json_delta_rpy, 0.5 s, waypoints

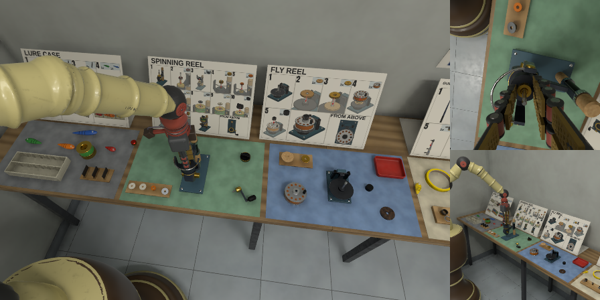R 418 -403 169, 1 -1 -100, 100 -5 1, 25. Base. Camera -58 -470 932, 54 -7 -84, -17 -99 -2

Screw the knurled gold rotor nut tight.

{"arm": {"position": {"x": -0.1, "y": -0.3, "z": 0.0}, "rotation": {"roll": 0.2, "pitch": 0.4, "yaw": 63.0}}, "base": {"forward": 0.0, "left": 0.3, "turn_left": 0.0}}
